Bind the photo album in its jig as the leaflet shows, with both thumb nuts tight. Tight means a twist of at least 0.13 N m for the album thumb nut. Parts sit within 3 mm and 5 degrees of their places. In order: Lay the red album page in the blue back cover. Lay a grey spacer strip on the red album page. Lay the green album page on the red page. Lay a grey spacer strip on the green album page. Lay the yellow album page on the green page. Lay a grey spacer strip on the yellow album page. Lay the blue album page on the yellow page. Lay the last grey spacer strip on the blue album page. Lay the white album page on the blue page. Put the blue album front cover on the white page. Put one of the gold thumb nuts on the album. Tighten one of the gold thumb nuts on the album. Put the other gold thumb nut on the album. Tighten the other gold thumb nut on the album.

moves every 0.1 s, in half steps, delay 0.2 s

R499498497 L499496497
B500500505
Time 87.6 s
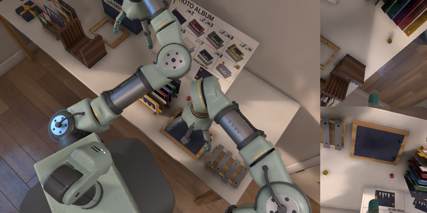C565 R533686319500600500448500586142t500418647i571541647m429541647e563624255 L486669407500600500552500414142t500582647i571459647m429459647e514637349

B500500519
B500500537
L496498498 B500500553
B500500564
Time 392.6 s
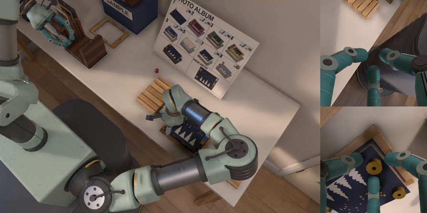C565 R518733339500600500520500598035t500475646i522512646m478513646e552647284 L420678401566567465526437427019t500518647i515491647m485491647e411594376

R498498499
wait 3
R497496497t500503500i497499500m503498500
Rt500504500m504498500
Rt500504500
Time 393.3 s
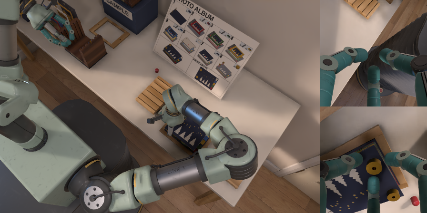C565 R518733340500600500515500599035t500475646i522512646m478513646e552646285 L420678401566567465526437427019t500518647i515491647m485491647e411594376

Rt500504500i497498500m504498500
Rt500504500i497498500m504498500
Rt500504500m504498500
Rt500504500i497498500m504498500
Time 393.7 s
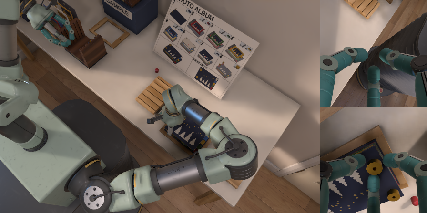C565 R518733339500600500515500599026t500480646i519511646m482511646e552646284 L420678401566567465526437427019t500518647i515491647m485491647e411594376

Rt500504500i497498500m504497500
Rt500504500i497498500m504497500
Rt500501500i500501500m501499500
Rt500504498i495497498m506497497
Rt500508495i490494494m511494493
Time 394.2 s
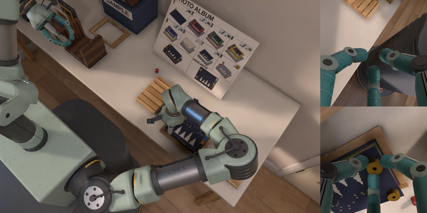C565 R518733339500600500515500599018t500484647i516509646m486508647e552646284 L420678401566567465526437427019t500518647i515491647m485491647e411594376

Rt500511494i487492492m514492491
Rt500510495i487493493m513492492
Ri488494494
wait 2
R496498498501514498500
R496498498501528498500
R496498498500550500500
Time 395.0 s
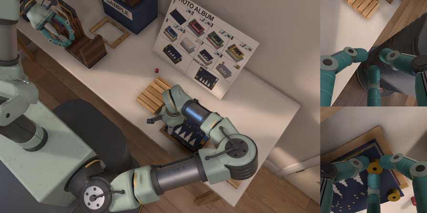C565 R518733339500600500515500599016t500485646i515508645m487508646e552646284 L420678401566567465526437427019t500518647i515491647m485491647e411594376

R496498498500568500500
R496498498500586500500
R496496498500596500500
R496496498500602500500
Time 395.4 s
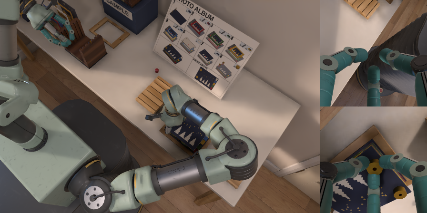C565 R518733339500600500542500591016t500485646i515508645m487508646e553648284 L420678401566567465526437427019t500518647i515491647m485491647e411593376

R496496498500604500500
R496498498500606500500e503514499
R498498499500606500500
R497496501500606500500t500506498i492497497m508494496
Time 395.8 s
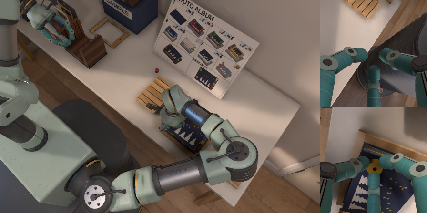C565 R518733339500600500584500554016t500485646i515508645m487508646e554651284 L420678401566567465526437427019t500518647i515491647m485491647e411594376

R497496501500606500500
R497498501500606500500
R498498499501606498500t500506497i491496496m509494495
R498498499501606498500
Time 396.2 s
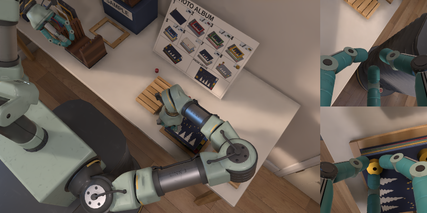C565 R517733339500600500600500497016t500485646i515509646m486508646e554654283 L420678401566567465526437427019t500518647i515491647m485491647e411594376

R498498499501606498500
R498498499500606500500
R500496500500606500500
R500496500500606500500
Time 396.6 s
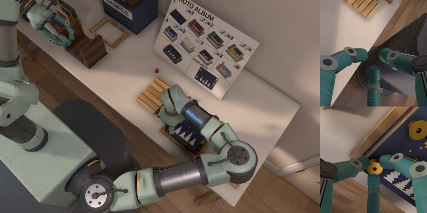C565 R517733340500600500581500442016t500485646i515508646m486508646e555657283 L420678401566567465526437427019t500518647i515491647m485491647e411594376

R498498499500606500500
R498498499500606500500
R498498499500606500500
R498498499500606500500
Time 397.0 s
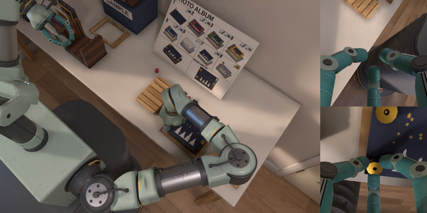C565 R518733340500600500535500406016t500485646i515508646m487508646e556661282 L420678401566567465526437427019t500518647i515491647m485491647e411594376

R500496500500604500500
R501498498500604500500
R501498498501606498500
R499498497501606498500
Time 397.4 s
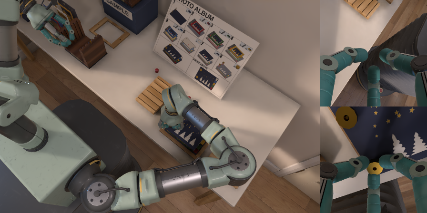C565 R518733340500600500477500403016t500484646i515508646m487508646e556665282 L420678401566567465526437427019t500518647i515491647m485491647e411594376

R499496497500606500500e500518500
R501496498500606500500 Le506500507
R501496498500606500500
R499496497500606500500
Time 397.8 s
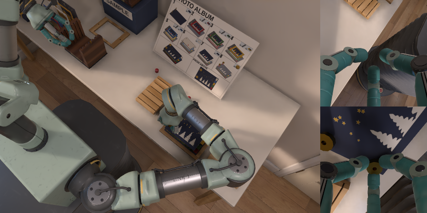C565 R518733340500600500426500432016t500484646i515508646m487508646e556668281 L420678401566567465526437427019t500518647i515491647m485491647e411594376

R499498497500606500500
R499498497500606500500
R499496497500606500500
R498496499500604500500i491498496
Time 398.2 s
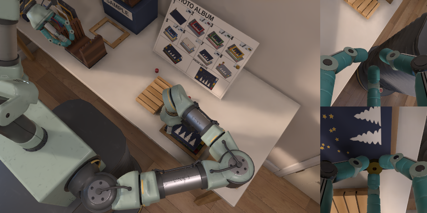C565 R518733340500600500401500485016t500484646i515508646m487508646e557671281 L420678401566567465526437427019t500518647i515491647m485491647e411594376

R498496499500604500500
R498496499500606500500
R499496497500600500500
R499498497500574500500
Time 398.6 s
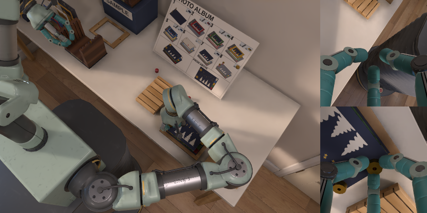C565 R518733340500600500410500543016t500484646i515508646m486508646e557676281 L420678401566567465526437427019t500518647i515491647m485491647e411594376

hold
hold
R498496499
hold
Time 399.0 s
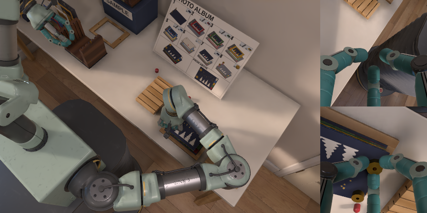C565 R518733339500600500433500574016t500485646i515509646m486508646e556679281 L420678401566567465526437427019t500518647i515491647m485491647e411594376

hold
Rt500503499i496498498m504497498
Rt500501500i499500500m501500500
Rt500498500i501501500m499501500
Rt500497500i502502500m498501500
Rt500496500i503502500m497502500
Rt500493500i506504500m493504500
Rt500494500i505503500
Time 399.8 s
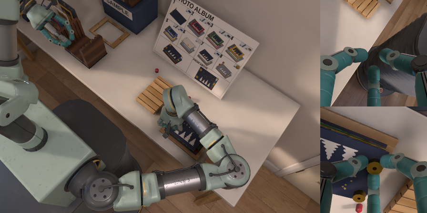C565 R518733340500600500433500574021t500482646i517510646m485509647e556678281 L420678401566567465526437427019t500518647i515491647m485491647e411594376

Rt500495500i503502500
hold
hold
R498498499500494500500
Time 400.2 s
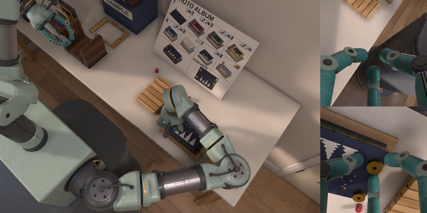C565 R518733340500600500433500574034t500475647i522513646m478513647e556678281 L420678401566567465526437427019t500518647i515491647m485491647e411594376

R498498499500480500500
R498498499500452500500
R498498499501418498500
R498496499501390498500
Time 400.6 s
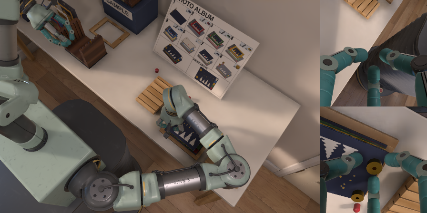C565 R518733340499600500426500568035t500474647i522513646m478513647e556678281 L420678401566567465526437427019t500518647i515491647m485491647e411594376

R498498499500374500500
R500496500500368500500
R498498499500366500500
R498498499500366500500
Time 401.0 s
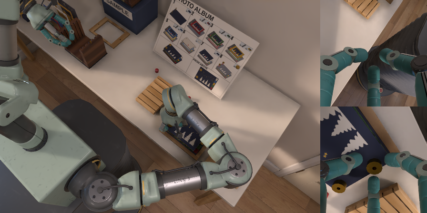C565 R518733340500600500400500510035t500474647i522513646m478513647e557673281 L420678401566567465526437427019t500518647i515491647m485491647e411594376

R496498498500366500500
R496498500500366500500
R496498500500364500500
R496496498500364500500
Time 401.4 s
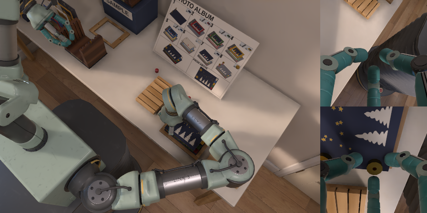C565 R518733340500600500421500439035t500474647i522513646m478513647e556668282 L420678401566567465526437427019t500518647i515491647m485491647e411594376

R498496499500366500500
R498496499500366500500
R498498499500366500500
R497498497500366500500
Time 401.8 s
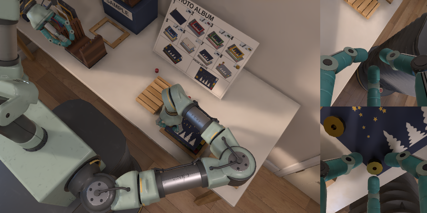C565 R518733340500600500484500401035t500474647i522513646m478513647e556663282 L420678401566567465526437427019t500518647i515491647m485491647e411594376

R497498497500366500500
R497498497500366500500
R497498497500366500500e494468504
R499496497500366500500
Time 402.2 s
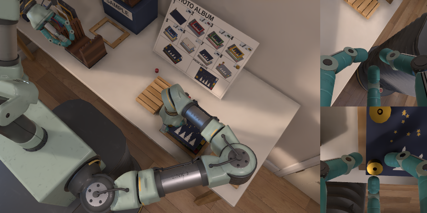C565 R517733340500600500556500417035t500474647i522513646m478513647e555659283 L420678401566567465526437427019t500518647i515491647m485491647e411594376

R499496497500364500500
R499496497500364500500
R499498497500364500500
R500498496500366500500
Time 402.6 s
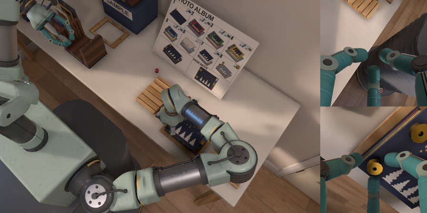C565 R517733340501600500598499478035t500474647i522513646m478513647e554654283 L420678401566567465526437427019t500518647i515491647m485491647e411594376

R502498496500366500500
R501496498500366500500
R501498498500366500500
R501496498500366500500
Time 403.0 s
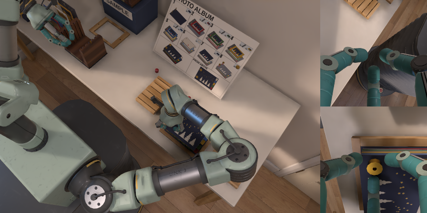C565 R518733339500600500586499551035t500474647i522513646m478513647e553650284 L420678401566567465526437427019t500518647i515491647m485491647e411594376

R501498498500366500500
R501496498500388500500e493478508
R498498499500428500500
hold
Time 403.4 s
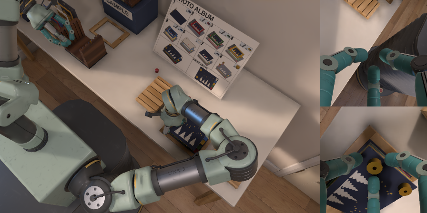C565 R518733339500600500530500595035t500474647i522513646m478513647e553647284 L420678401566567465526437427019t500518647i515491647m485491647e411594376

R498498499
hold
hold
R499498497500500500500
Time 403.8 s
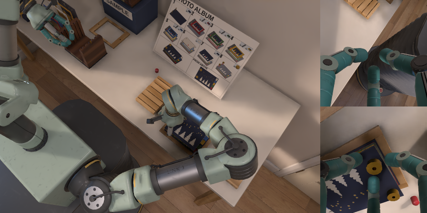C565 R518733339500600500515500599035t500474647i522513646m478513647e552646284 L420678401566567465526437427019t500518647i515491647m485491647e411594376

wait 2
R498500499
Rt500505500i497498500m505497500
hold
Rt500505500i497498500
Rt500505500i497498501m505497500
Rt500505500i497498500m505497500
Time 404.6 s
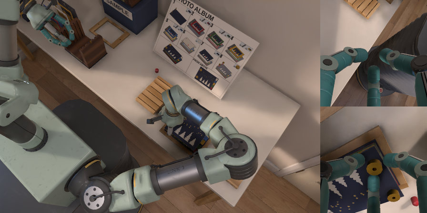C565 R518733339500600500515500599026t500479647i519511646m482510647e552646285 L420678401566567465526437427019t500518647i515491647m485491647e411594376

Rt500505500i496498500m505497500
Rt500505500i495497500m505497500
Rt500500499m501500499
Rt500503498i496498498m505497497
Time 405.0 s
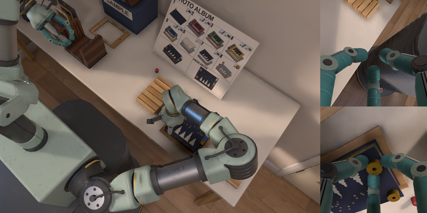C565 R518733339500600500515500599018t500484647i516510647m486508648e552646285 L420678401566567465526437427019t500518647i515491647m485491647e411594376

Rt500508496i491495494m512493493
Rt500510495i489494493m514492492
Rt500509496m513492493
hold
hold
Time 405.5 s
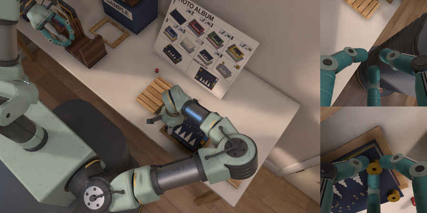C565 R518733339500600500515500599016t500485646i515508646m486508647e552646285 L420678401566567465526437427019t500518647i515491647m485491647e411594376

R499496497500514500500
R499496497500528500500
R499496497500550500500
R498496499500568500500
R496496498500582500500
R497498497500590500500
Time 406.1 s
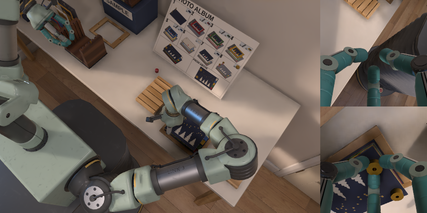C565 R518733339500600500532500595016t500485646i515508646m487508647e553647284 L420678401566567465526437427019t500518647i515491647m485491647e411594376

R497498497500592500500
R496496498500594500500
R496496498500594500500i488496495m512491494
R496496498500594500500
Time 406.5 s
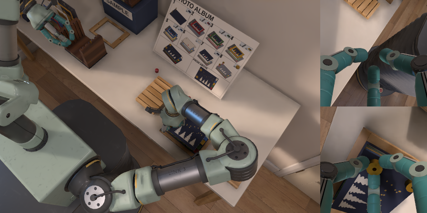C565 R518733339500600500573500568016t500485646i515508646m487508647e553650284 L420678401566567465526437427019t500518647i515491647m485491647e411594376

R496496498500594500500
R496496498500594500500
R496498498500596500500
R496498498500596500500
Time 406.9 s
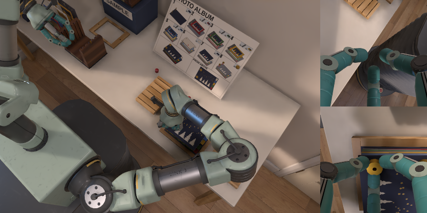C565 R518733339500600500598500522016t500485646i515508646m487508647e554653283 L420678401566567465526437427019t500518647i515491647m485491647e411594376

R496498498500594500500t500509496i486495493m514490491
R496498498500594500500t500511495i485494492m515489490e502514501
R496496498500594500500t500512495i483493491m517488489
R496496498500594500500m516488490
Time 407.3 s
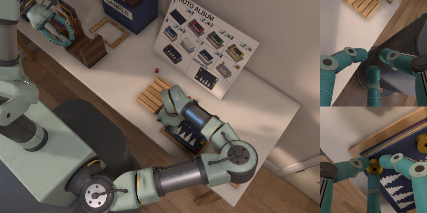C565 R517733339500600500595500469016t500485646i515509646m487508647e555656283 L420678401566567465526437427019t500518647i515491647m485491647e411594376

R496496498500594500500
R498496499500594500500
R498496499500594500500
R498496499500596500500
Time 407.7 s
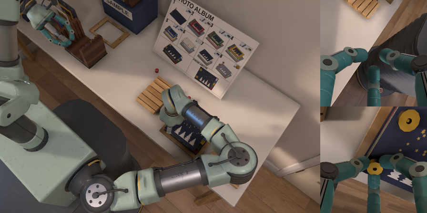C565 R517733340500600500567500425015t500485646i515509646m487508647e555658283 L420678401566567465526437427019t500518647i515491647m485491647e411594376

R496496498500596500500
R496496498500594500500
R496496498500594500500
R498496499500594500500
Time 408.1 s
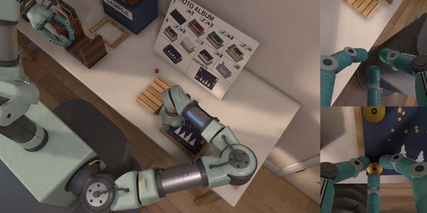C565 R518733340500600500519500402015t500485646i515508646m487508647e556662282 L420678401566567465526437427019t500518647i515491647m485491647e411594376

R498496499500594500500
R498496499500594500500
R498498499500594500500
R498496499500594500500
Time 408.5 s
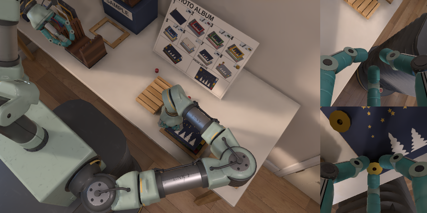C565 R518733340500600500467500405015t500485646i515508646m487508647e556665282 L420678401566567465526437427019t500518647i515491647m485491647e411594376

R498496499500594500500
R497496501500594500500
R497496501498594499500t500512494i483495491
R498496499500594500500t500511495i484496492m515489491
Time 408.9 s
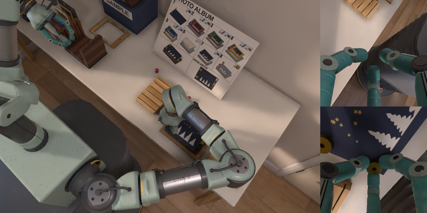C565 R518733340500600500424500435015t500485647i515508646m487508647e557669281 L420678401566567465526437427019t500518647i515491647m485491647e411594376

R498496499500594500500t500512494i483495491m516488490e498516504
R498496499500596500500
R497496501500596500500m517489489
R498496499500594500500
